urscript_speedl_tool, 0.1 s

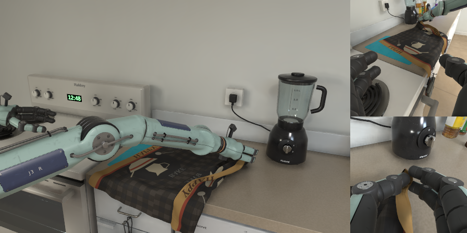R 296 484 992, 74 42 52, 58 -1 -82, 0, tips 0 -9 175, 15 9 177, -15 9 177. L -490 367 997, 95 27 16, 16 0 -99, 110, tips 0 67 177, 15 -65 178, -15 -65 178. Camera 569, 0 32 95, 100 -1 0

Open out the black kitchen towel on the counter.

speedl(in_tool([-0.014, 0.011, 0.014, -0.03, 0.02, 0.03]), a=5) # right
rq_move(255) # right
set_thumb([0.000, 0.000, 0.000]) # right
set_index([0.000, 0.000, 0.000]) # right
set_middle([0.000, 0.000, 0.000]) # right
speedl(in_tool([0.001, 0.002, 0.003, 0.00, 0.00, 0.00]), a=5) # left
rq_move(70) # left
set_thumb([0.000, 0.000, 0.000]) # left
set_index([0.000, 0.000, 0.000]) # left
set_middle([0.000, 0.000, 0.000]) # left
